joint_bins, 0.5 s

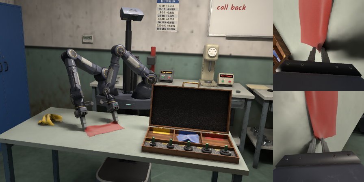R joints 22 51 16 105 -35 5 -119, 533 -161 25, 38 38 -84, 60 59 54, 18. L joints -65 69 -20 113 -51 32 55, 365 9 25, 37 38 -85, -60 -60 -53, 18. Torso joints 597. Base. Camera 1863 431 636, -95 -18 -24, -19 98 3

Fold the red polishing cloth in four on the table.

130 123 128 131 128 133 128 42 127 125 132 128 131 130 127 42 128 128 128 128
